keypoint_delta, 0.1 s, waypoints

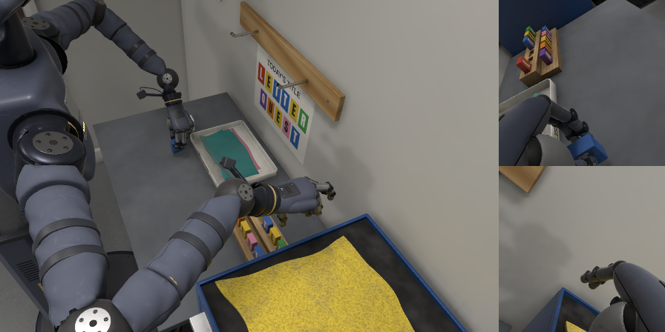R 150 679 534, 38 91 18, 83 -42 38, 96, tips 15 -12 123, 24 106 124, 7 106 126, -10 40 66, -22 39 59. L -220 946 1016, -11 99 -8, -55 1 83, 13, tips 15 -34 124, 24 -62 126, 7 -61 126, -10 -43 56, -22 -42 51. Base. Camera 1011, 3 72 70, 100 -4 0

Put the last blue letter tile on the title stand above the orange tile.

R499499500504499502497503499t500500500i500500500m500500500r500500500l500500500 L509489491506499490492500510t502486496i499507498m499508497r500500500l500500500 B500500500
